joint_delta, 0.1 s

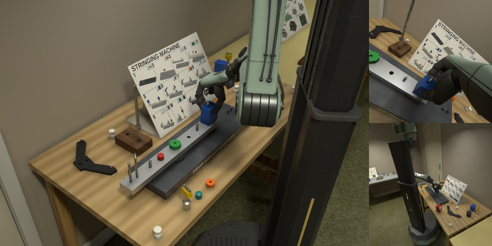R joints 93 -30 118 36 -70 -66, 195 -226 149, 5 -1 -100, 83 -56 4, 34, tips 20 29 148, 31 82 150, 8 82 150, -14 51 67. Torso joints 839. Base. Camera 209 894 895, 6 -80 -59, -100 -7 1

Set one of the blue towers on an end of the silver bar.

R500500498501501499487t500501500i500499500m500499500r500500500 B500500500
